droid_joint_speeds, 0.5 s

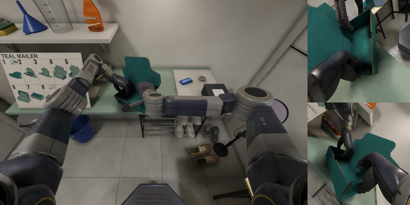R joints 15 79 -96 98 17 -69 79, 552 58 107, 41 8 -91, 86 30 42, 55, tips -11 -2 119, 21 69 126, 4 69 125, -12 69 121, -27 72 109. L joints 11 80 -60 4 99 -92 -104, 641 182 30, -1 -5 -100, 8 100 -5, 6, tips 5 -36 123, 20 -53 120, 4 -61 123, -12 -69 120, -26 -73 109. Torso joints 451. Base. Head 0 49. Camera 111 -1 560, 66 0 -75, 0 -100 0

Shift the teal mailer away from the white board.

[-0.23, -0.13, 0.01, -0.11, -0.22, -0.31, 0.15, 0.58, 0.017, 0.033, -0.015, 0.000, 0.000, 0.000, 0.000, 0.000, 0.000, 0.000, 0.000, 0.000, 0.000, 0.000, 0.000, -0.04, 0.08, 0.03, -0.31, -0.01, -0.11, -0.18, 1.00, -0.002, -0.002, -0.001, 0.000, -0.002, -0.001, 0.000, 0.000, 0.000, 0.000, 0.006, 0.001, 0.000, 0.000, 0.000, 0.001, 0.000, 0.001, -0.001, 0.00, 0.00]
